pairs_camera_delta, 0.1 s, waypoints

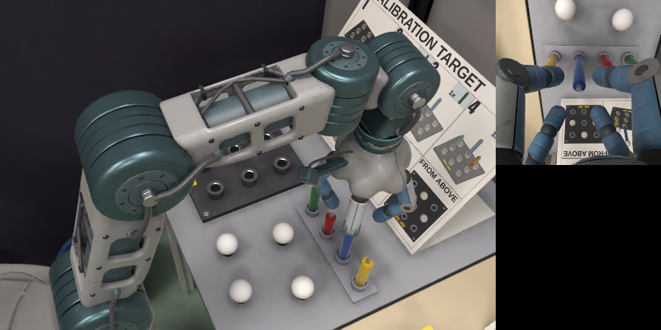R 161 61 759, 1 61 79, 33 -75 57, 50, tips 0 -35 158, 34 0 157, 0 35 157, -35 0 157. Base. Camera 823, -1 -61 -80

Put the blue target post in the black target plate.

position x=+0 y=+4 z=+6 rotation rx=+0.1 ry=+0.4 rz=+0.7 grip=-1 thumb thumb_x=+0 thumb_y=+1 thumb_z=+0 index index_x=-1 index_y=+0 index_z=+0 middle middle_x=+0 middle_y=+0 middle_z=+0 ring ring_x=+0 ring_y=+0 ring_z=+0 | base forward=-1 left=+0 turn_left=+0.0
